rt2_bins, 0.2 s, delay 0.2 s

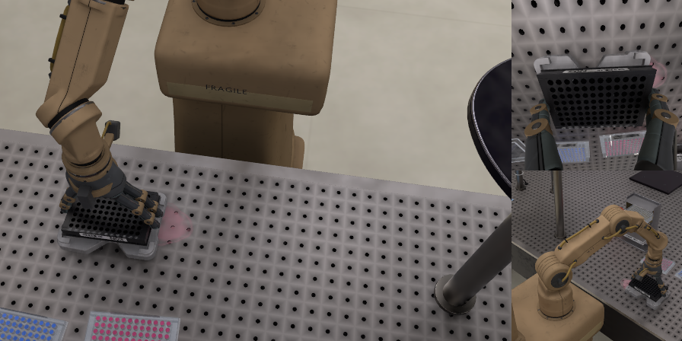R 424 -118 42, 7 4 -100, 0 100 4, 106, tips 0 -68 120, 10 69 119, -10 69 120. Camera 777 127 836, -50 -5 -87, -14 99 3

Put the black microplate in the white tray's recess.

0 128 128 124 128 128 130 0 128 128 128 128 128 128 128 128 128
